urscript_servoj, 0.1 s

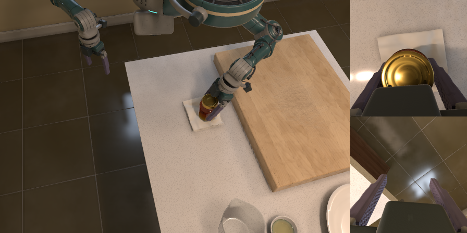R joints 74 41 -86 114 -103 89 -106, 300 -131 82, 0 0 -100, 0 -100 0, 77. L joints -36 49 33 125 72 -83 -36, 230 314 50, 25 -28 -93, -71 -70 2, 68. Torso joints 658. Camera 836 514 1029, -45 -25 -86, -52 86 2
servoj([1.3002, 0.7125, -1.4935, 1.9978, -1.7998, 1.5599, -1.8585]) # right
rq_move(9) # right
servoj([-0.6200, 0.8602, 0.5679, 2.1827, 1.2531, -1.4506, -0.6323]) # left
rq_move(39) # left
set_torso([0.658])

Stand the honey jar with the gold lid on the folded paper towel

servoj([1.2998, 0.7111, -1.4937, 1.9962, -1.8004, 1.5591, -1.8589]) # right
servoj([-0.6188, 0.8545, 0.5490, 2.1660, 1.2395, -1.4326, -0.6461]) # left
rq_move(70) # left
